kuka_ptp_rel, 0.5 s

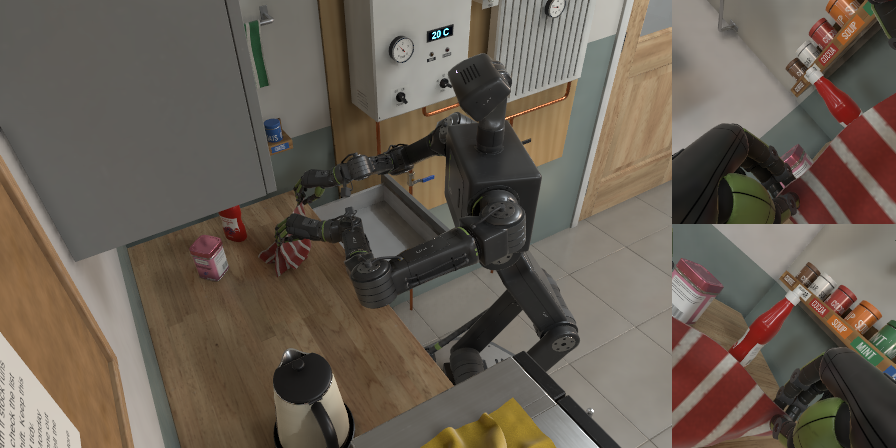R joints 35 40 -39 127 0 -88 54, 526 -218 1032, 45 -14 -88, 87 -14 47, 0, tips 16 45 122, 21 58 125, 4 57 125, -13 53 122, -27 55 109. L joints 82 21 -104 104 -7 -66 98, 581 -44 1031, 67 -17 -72, -67 27 -69, 0, tips 16 -43 123, 21 -57 125, 4 -56 126, -13 -51 122, -28 -52 110. Torso joints 465. Base. Camera 378 1125 2002, 3 -78 -62, -100 3 -9

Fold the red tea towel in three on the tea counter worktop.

SET_base({forward 0.0, left 0.0, turn_left -5.49})
